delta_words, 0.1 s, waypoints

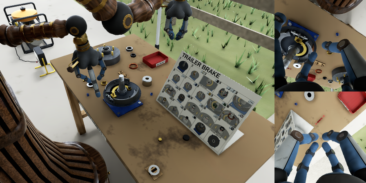R 200 494 1001, 0 100 0, 85 0 53, 21, tips 0 -20 179, 21 0 179, 0 20 178, -20 0 179. L -214 630 805, 9 99 7, -94 11 -33, 27, tips 0 20 179, 116 0 176, 0 -27 179, -140 0 162. Base. Camera 797, 0 66 75, 100 0 0

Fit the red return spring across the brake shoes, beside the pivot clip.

R right 0 tipaway 0 close 1t500500500i500500500m501499500r500500501 L left 37 down 2 away 36 tipnear 3 ccw 10 tipleft 3 open 1i500500500m500500500r496500497 B500500500
